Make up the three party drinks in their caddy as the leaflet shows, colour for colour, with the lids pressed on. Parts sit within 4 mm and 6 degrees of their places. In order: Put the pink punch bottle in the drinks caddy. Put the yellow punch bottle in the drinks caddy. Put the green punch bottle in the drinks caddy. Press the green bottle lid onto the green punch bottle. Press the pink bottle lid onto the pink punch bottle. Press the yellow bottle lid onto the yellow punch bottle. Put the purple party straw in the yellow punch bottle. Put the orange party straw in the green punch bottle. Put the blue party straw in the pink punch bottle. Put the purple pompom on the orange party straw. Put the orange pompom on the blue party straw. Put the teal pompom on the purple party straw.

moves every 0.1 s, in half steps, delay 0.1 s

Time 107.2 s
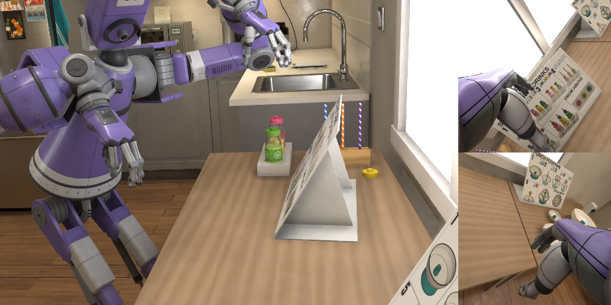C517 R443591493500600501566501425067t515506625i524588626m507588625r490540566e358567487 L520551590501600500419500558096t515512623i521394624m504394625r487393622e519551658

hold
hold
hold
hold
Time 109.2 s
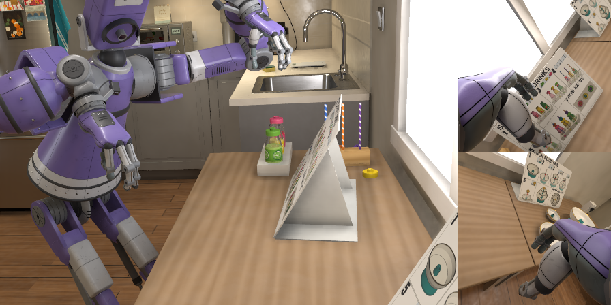C517 R442591491500600501566501425067t515506625i524588626m507588625r490540566e358566487 L524553593500600500420500559068t515495624i524412626m506411625r490460567e517551665

L542516546502504499500t500498500i500501500m500503500r500500499
L546512551t500490500i500505500m500506500r500500499
L549516554502504499500t500503500i500499500m500501500r500500501
L548514550m500499500
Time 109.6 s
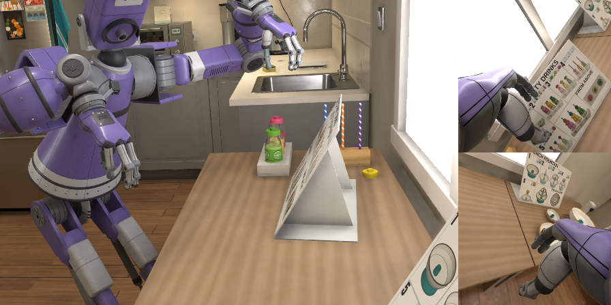C517 R442591491500600501566501425067t515506625i524588626m507588625r490540566e358566487 L534555603501600501421500561057t515487624i523416626m506415625r490460565e511555677

L545512549500504500500
L548512550500504500500m500499500
L548514550501504497500
L549514549501504497500t500501500
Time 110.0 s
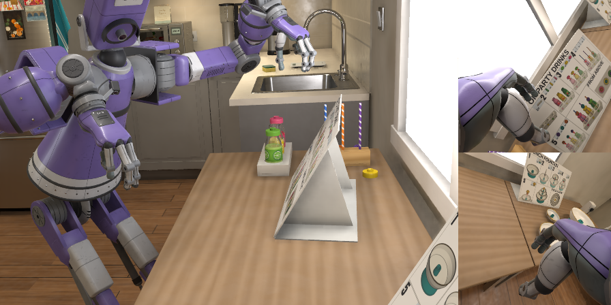C517 R442591491500600501566501425067t515506625i524588626m507588625r490540566e358566487 L544558614501600501423500564063t515492624i524414626m506414625r490460566e506556685

L547514548
L549512549502502499500
L550512551502504499500
L550512551
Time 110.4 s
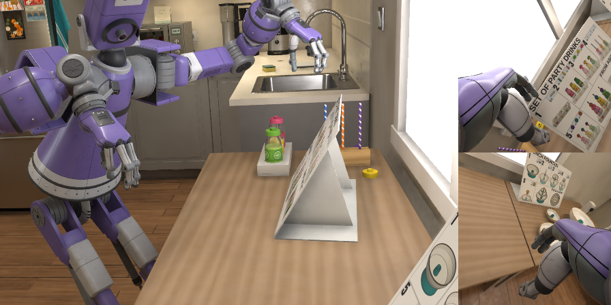C517 R442591491500600501566501425067t515506625i524588626m507588625r490540566e358566487 L553561623502600502424500565064t515493624i524414626m506414625r490460566e503557689

L549512549499504498500
L549514543501504497500
L551518536501504497500
L553526520e509500490
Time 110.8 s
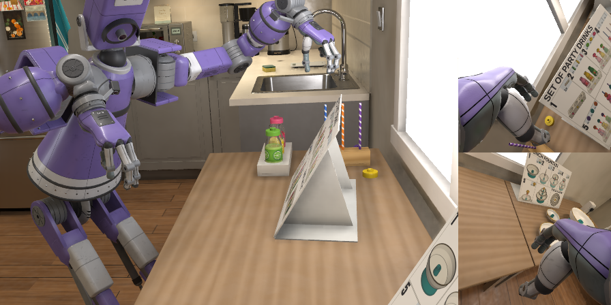C517 R442591491500600501566501425067t515506625i524588626m507588625r490540566e358566487 L565564634503600502427500568064t515493624i524414626m506414625r490460566e502557690

Re500500500 L556532506503502497500
L559536496505504496500e522506474
Re502506499 L558538490
L558534488503502497500
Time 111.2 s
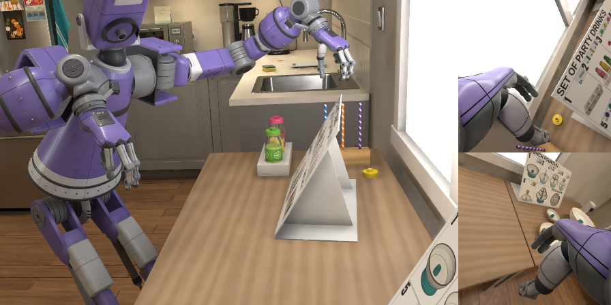C517 R442591491500600501566501425067t515506625i524588626m507588625r490540566e358566487 L575570636504600504428500570064t515493624i524414626m506414625r490460566e505558687

L557538486503502497500e525508465
L559534486502502495500
L559534486502502495500
L555540487503502497500
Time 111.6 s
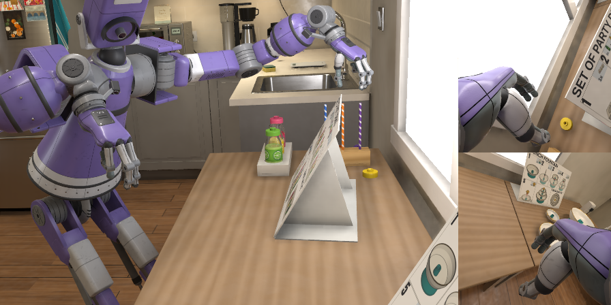C517 R442591491500600501566501425067t515506625i524588626m507588625r490540566e358566487 L589578633506600505430500571064t515493624i524414626m506414625r490460566e512560676

L551544487503502497500
L539550489503502497500
L524556491
L510564494
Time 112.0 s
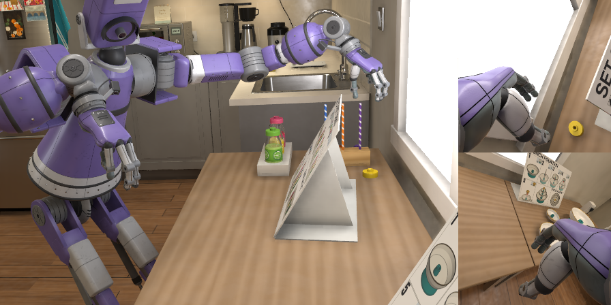C517 R442591491500600501566501425067t515506625i524588626m507588625r490540566e358566487 L598586630507600507431500572064t515493624i524414626m506414625r490460566e515562670

L501568497
L501566497e493520516
Re504506499 L503562497
L504554499
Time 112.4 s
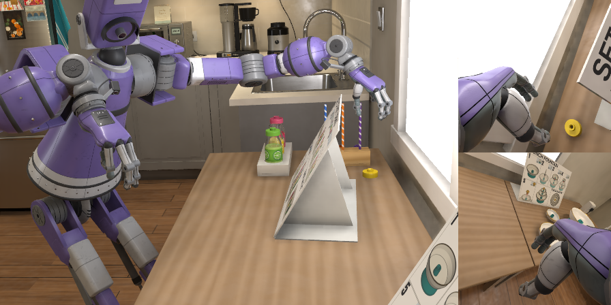C517 R442591491500600501566501425067t515506625i524588626m507588625r490540566e358567487 L600600629508599507431500572064t515493624i524414626m506414625r490460566e514567671

L502548499
L500546500
L500534500
L499522498
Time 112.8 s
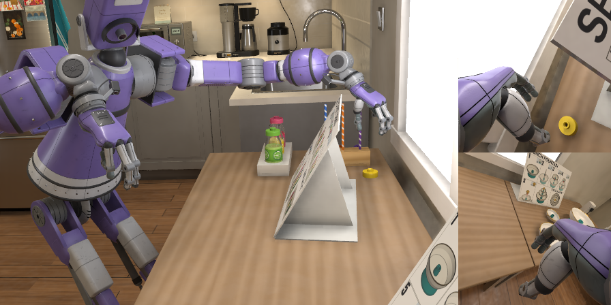C517 R442591491500600501566501425067t515506625i524588626m507588625r490540566e358567487 L600611629508599507431500572064t515493624i524414626m506414625r490460566e513570671

L499516498
hold
hold
L500500500
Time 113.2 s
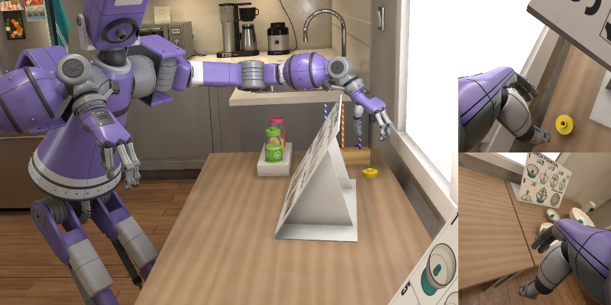C517 R442591491500600501566501425067t515506625i524588626m507588625r490540566e358567487 L600614629508599507431500572064t515493624i524414626m506414625r490460566e513571671

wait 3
Le501492502
Le502482506
Le500474506
Le500474504
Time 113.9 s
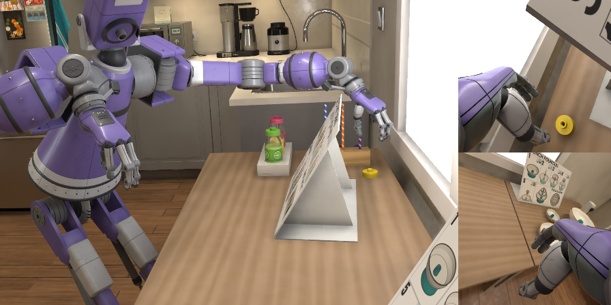C517 R442591491500600501566501425067t515506625i524588626m507588625r490540566e358567487 L600614629508599507431500572064t515493624i524414626m506414625r490460566e513569672

Le501474504
Le501476502
Le501478502
Le500474500
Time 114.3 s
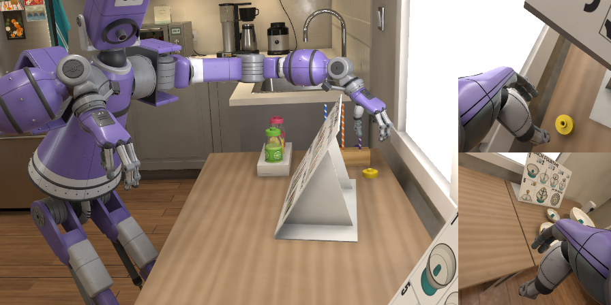C517 R442591491500600501566501425067t515506625i524588626m507588625r490540566e358566487 L600614629508599507431500572064t515493624i524414626m506414625r490460566e514563673

Le502478499
Le502476499
L500502500e501478497
Le501476497
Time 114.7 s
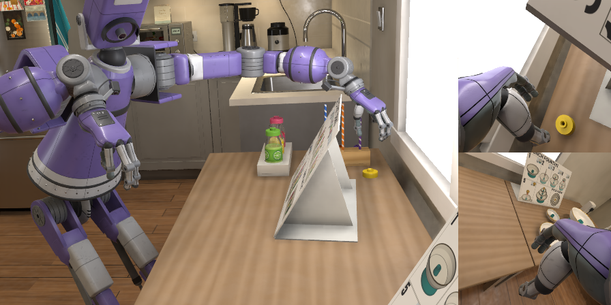C517 R442591491500600501566501425067t515506625i524588626m507588625r490540566e358567487 L600615629508599507431500572064t515493624i524414626m506414625r490460566e514559673

Le500478496
Re500500500
hold
hold
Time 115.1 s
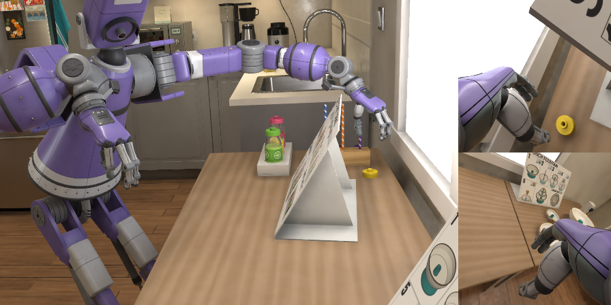C517 R442591491500600501566501425067t515506625i524588626m507588625r490540566e358567487 L600614629508599507431500572064t515493624i524414626m506414625r490460566e514556672

hold
hold
L501502502
L501506502
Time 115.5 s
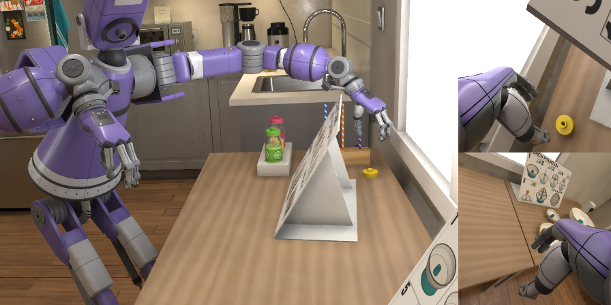C517 R442591491500600501566501425067t515506625i524588626m507588625r490540566e358566487 L600614629508599507431500572064t515493624i524414626m506414625r490460566e514556672

L501512502
L500518500
L500522500
L500522500
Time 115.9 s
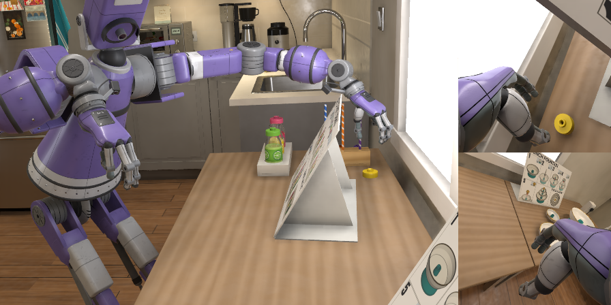C517 R442591491500600501566501425067t515506625i524588626m507588625r490540566e358566487 L600617629508599507431500572064t515493624i524414626m506414625r490460566e514557672

L500522500e501502497
L498526501
L500526500
L501526502
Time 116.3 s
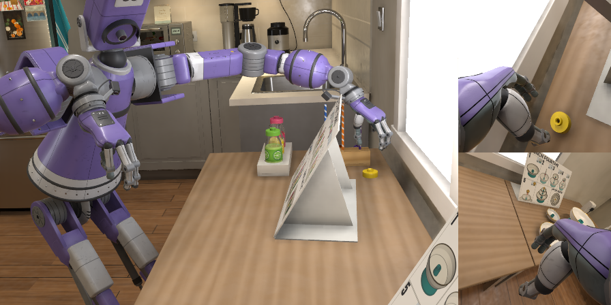C517 R442591491500600501566501425067t515506625i524588626m507588625r490540566e358567487 L600622629508599507431500572064t515493624i524414626m506414625r490460566e515558671

L500526500
L500524500
L500524500
L498524501
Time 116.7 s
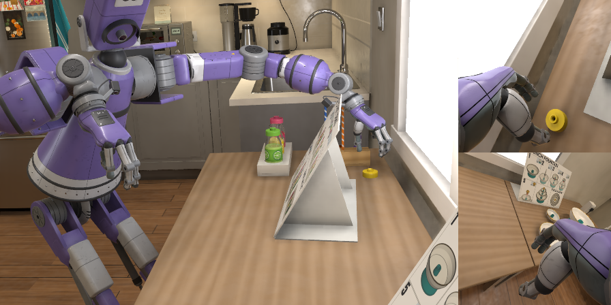C517 R442591491500600501566501425067t515506625i524588626m507588625r490540566e358567487 L600627629508599507431500572064t515493624i524414626m506414625r490460566e515560670

L498524501
L500524500
L500522500
L500522500
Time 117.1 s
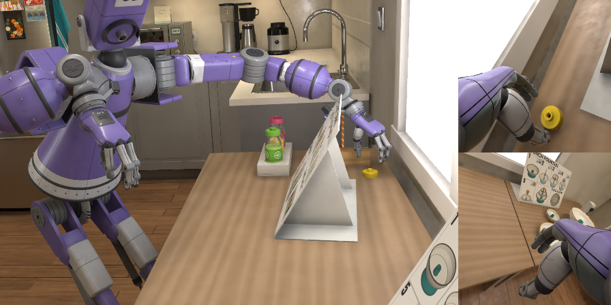C517 R442591491500600501566501425067t515506625i524588626m507588625r490540566e358567487 L600633629508599507431500572064t515493624i524414626m506414625r490460566e515563669

L502516499
L502510499
hold
hold
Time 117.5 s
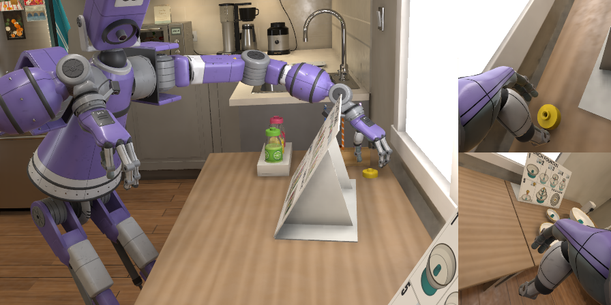C517 R442591491500600501566501425067t515506625i524588626m507588625r490540566e358567487 L600635629508599507431500572064t515493624i524414626m506414625r490460566e516564668

hold
L500502500
hold
L501504497
L501506497
L499510498
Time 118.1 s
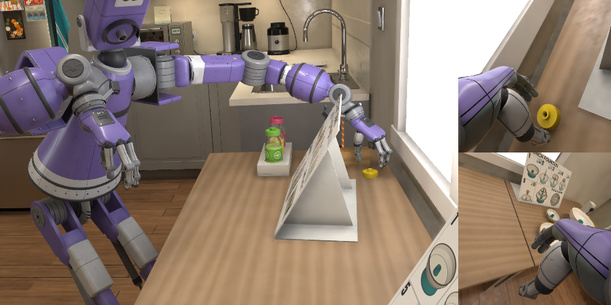C517 R442591491500600501566501425067t515506625i524588626m507588625r490540566e358567487 L601636629508599507431500572064t515493624i524414626m506414625r490460566e516565668

L499512498
L499512498
L500512500
L500514500
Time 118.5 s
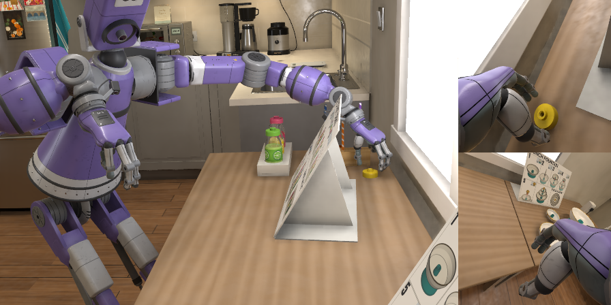C517 R442591491500600501566501425067t515506625i524588626m507588625r490540566e358567487 L600638629508599507431500572064t515493624i524414626m506414625r490460566e516566667

L500514500
L500512500
L500512500
L499512498
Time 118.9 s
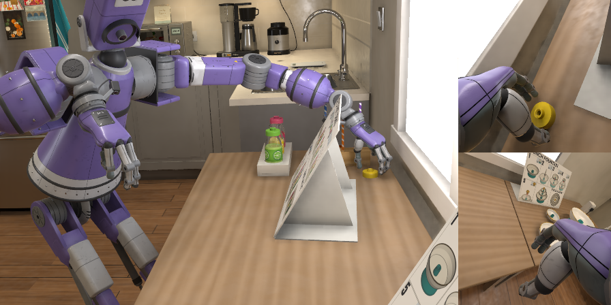C517 R442591491500600501566501425067t515506625i524588626m507588625r490540566e358567487 L600641629508599507431500572064t515493624i524414626m506414625r490460566e516567666

L499510498
L502508499
hold
hold
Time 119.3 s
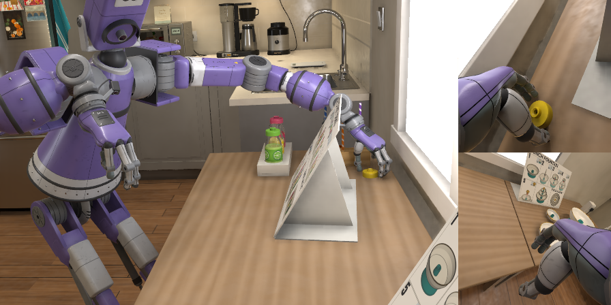C517 R442591491500600501566501425067t515506625i524588626m507588625r490540566e358567487 L600643629508599507431500572064t515493624i524414626m506414625r490460566e516569666

L500500500
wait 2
Lt500495500i500504500m500505500
hold
Li500504500m500505500
Lt500496500i500505500m500505500
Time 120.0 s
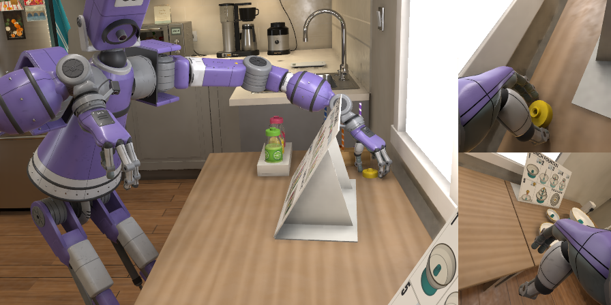C517 R442591491500600501566501425067t515506625i524588626m507588625r490540566e358567487 L600643629508599507431500572057t515489624i524417626m506417625r490460566e516569665

Lt500496500m500505500
Lt500496500i500505500m500505500
Lt500496500i500505500m500505500
Lt500496500i500505500m500505500
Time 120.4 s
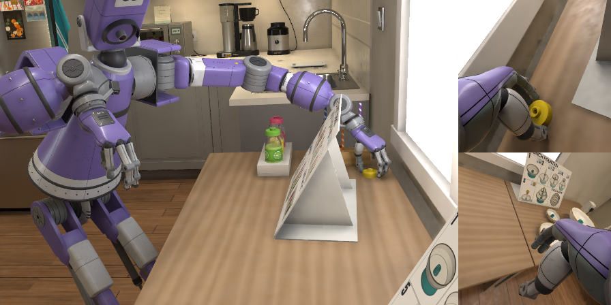C517 R442591491500600501566501425067t515506625i524588626m507588625r490540566e358567487 L600643629508599507431500572046t515484624i524423626m506424625r490460566e516569665

Lt500496500i500506500m500505500
Lt500501500i500506500m500501500
Lt501486498i499506499m500506498r500500499
Lt502471493i499512497m500512496r500500497
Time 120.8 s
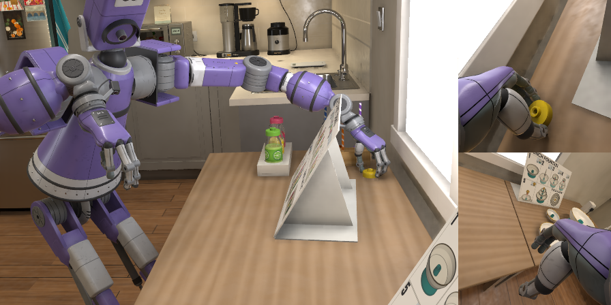C517 R442591491500600501566501425067t515506625i524588626m507588625r490540566e358567487 L600643629508599507431500572042t515485625i524428626m506427626r490460566e516569665

Lt503465490i498514496m500515495
Li498516496r500500497
Lt503466489i498519495m499518494r500500497
Lt503465489
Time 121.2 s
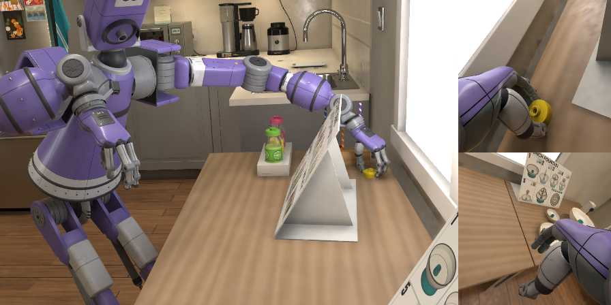C517 R442591491500600501566501425067t515506625i524588626m507588625r490540566e358567487 L600643629508599507431500572038t515481624i524427626m506428625r490460563e516569665

Lr500500497
L500498500t504463487i497520494m500518493r500500497
L502496499
L500488500t505462486m500519493r500499497e500488500
